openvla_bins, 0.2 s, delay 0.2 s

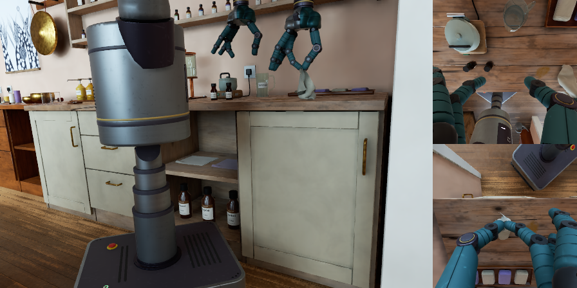R 378 -354 1324, 0 99 12, -86 -6 50, 0, tips 0 -16 233, 37 124 232, 0 10 234, -37 139 227. L 144 -503 1629, 6 98 20, 86 5 -51, 104, tips 0 68 232, 37 -160 210, 0 -65 234, -37 -164 207. Camera 992, -5 -98 -20

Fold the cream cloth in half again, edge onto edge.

128 128 128 128 128 128 1 128 128 128 128 128 128 128 128 128 128 128 128 128 128 128 128 128 128 132 128 128 128 128 128 128 128 128 128 128 128 128
